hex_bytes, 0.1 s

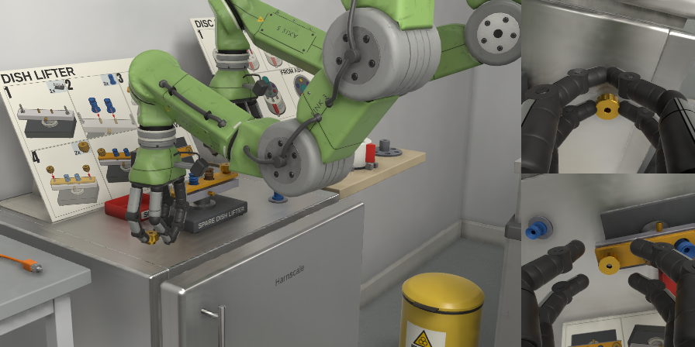R -50 296 1253, 0 100 0, -74 0 -68, 40, tips 18 -28 147, 18 28 147, -18 28 147, -18 -28 147. L -162 393 1048, 0 100 0, -46 0 -89, 0, tips 18 3 146, 18 -7 146, -18 -18 146, -18 17 146. Base. Camera 422, 0 27 96, 100 -1 0

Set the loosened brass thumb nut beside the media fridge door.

800800800800800800AE78008008008008008008008008008008008007FB808822800800800FF9800800800800800800800800800800800800800800800
